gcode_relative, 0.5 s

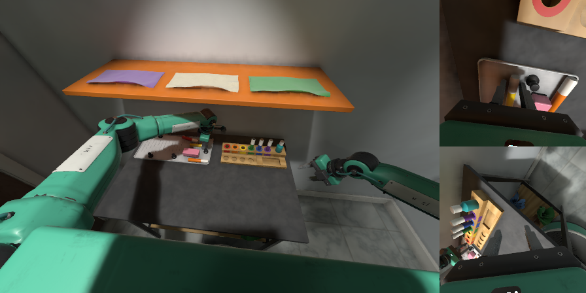R 513 -342 94, 35 35 -87, -62 -61 -50, 50. L 699 157 20, 0 18 -98, -100 1 0, 30. Base. Head 6 49. Camera 133 6 669, 65 7 -75, 10 -100 0

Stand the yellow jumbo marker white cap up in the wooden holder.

T2 G91 G1 X-0.1 Y0.3 Z0.0 A0.1 B0.1 C0.0 S12.2
